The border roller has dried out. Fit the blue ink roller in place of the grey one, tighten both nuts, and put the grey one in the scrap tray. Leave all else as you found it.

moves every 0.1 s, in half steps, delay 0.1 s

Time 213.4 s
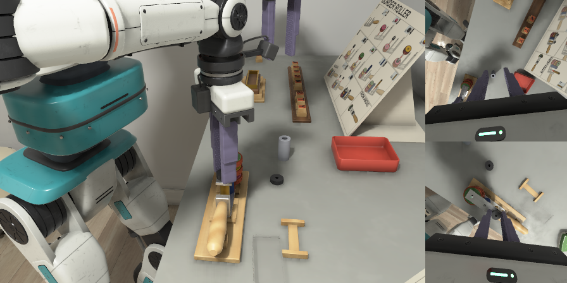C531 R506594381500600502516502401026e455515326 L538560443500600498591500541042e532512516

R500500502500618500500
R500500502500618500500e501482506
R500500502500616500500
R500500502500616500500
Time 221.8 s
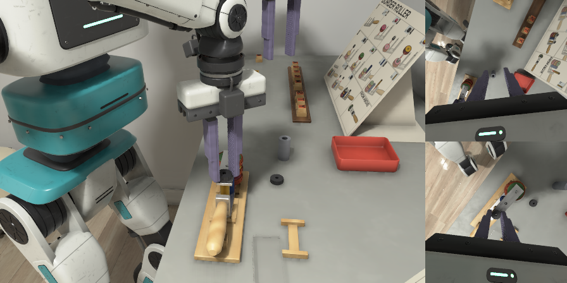C531 R506594381498600500592502539025e454497334 L538560443500600498591500541042e532512516

hold
hold
hold
R500490500
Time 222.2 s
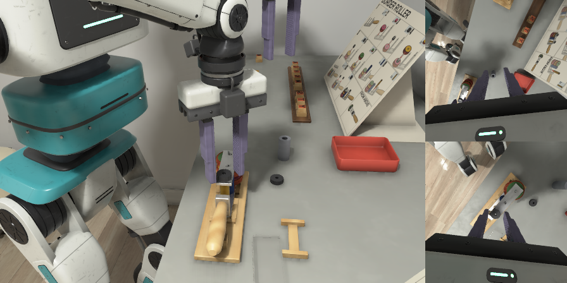C531 R506594381499600500592501538041e454497334 L538560443500600498591500541042e532512516

R500468502500496500500
R511460511500472500500
R527470521500436500500
R538484530500412500500
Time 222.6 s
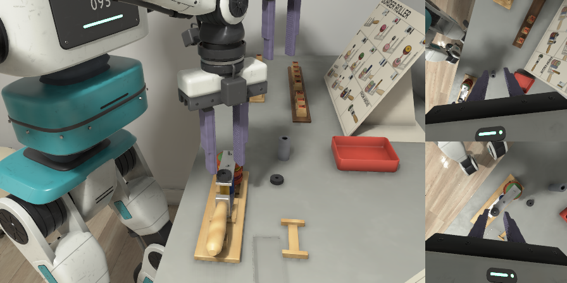C531 R508587382499600500585501552041e455496335 L537560443500600498591500541042e532512516

R542492533500400500500
R542496533500396500500
R542502533500396498500
R543512535500396498500
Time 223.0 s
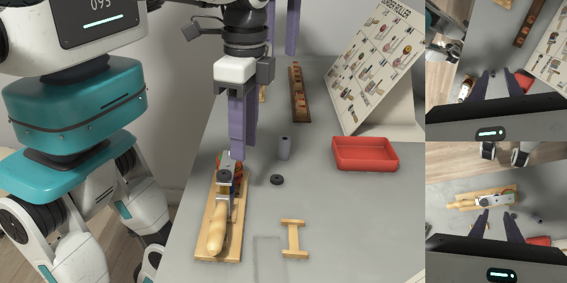C531 R515586388499600499536501593041e461501339 L538560443500600498591500541042e532512516

R543522535500396498500e537534538
R544530533500396500500e533536538
R544536531502396500500e533542540
R542544527502402498500
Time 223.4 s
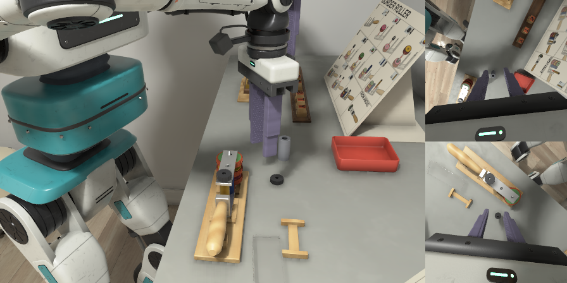C531 R526591396500600499450501587041e471512350 L538560443500600498591500541042e532512516

R535548524500414498500
R526546517500440498500
R513544508500470498500
R502532504
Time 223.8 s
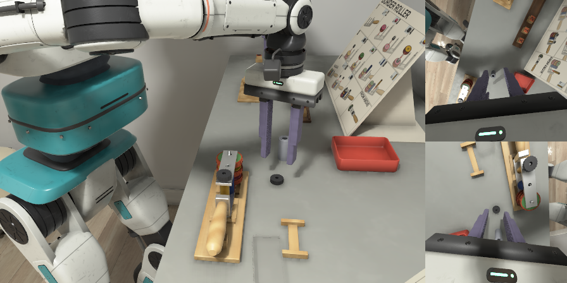C531 R533601400500600499412501548041e475520356 L538560443500600498591500541042e532512516

R500514500500498498500
hold
hold
R500500500
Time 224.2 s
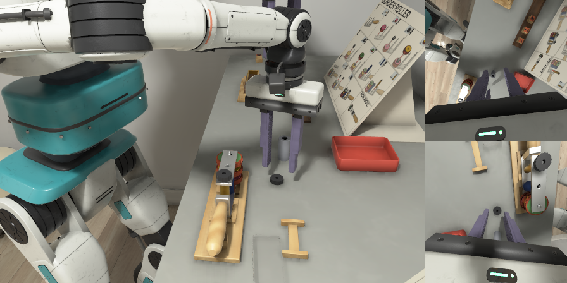C531 R533604401501600499411502546041e475521356 L538560443500600498591500541042e532512516

R498510500
R494528501
R494540501
R498538500
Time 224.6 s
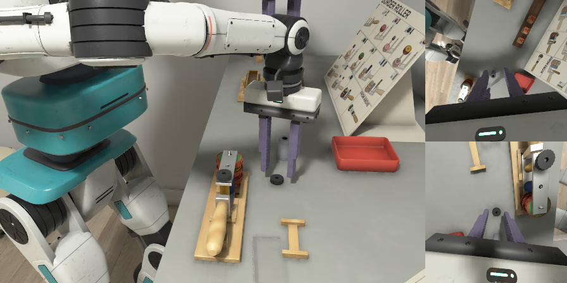C531 R532608401501600499411502546041e475522355 L538560443500600498591500541042e532512516

R500528500502500500500
R500512500
hold
hold
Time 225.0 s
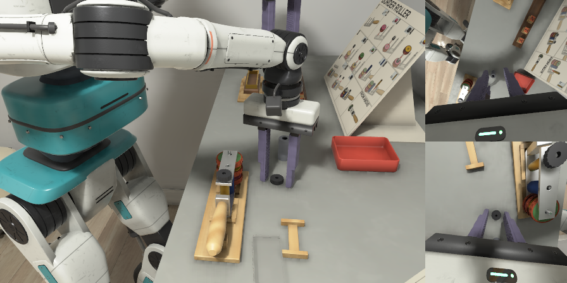C531 R532613401501600500411501546041e476525355 L538560443500600498591500541042e532512516

R500500500500500500480
hold
hold
hold
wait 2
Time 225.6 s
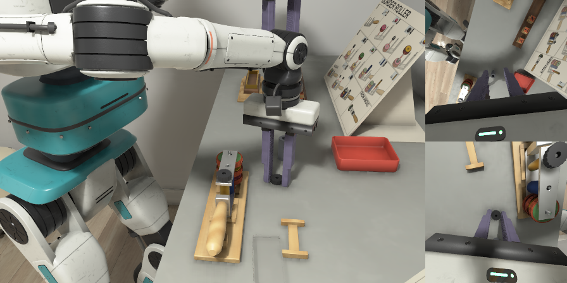C531 R532613401501600500411501546026e476525355 L538560443500600498591500541042e532512516

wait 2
R500482500500486500500
R498464502500466500500
R496460500500438500500
R494464501500416500500
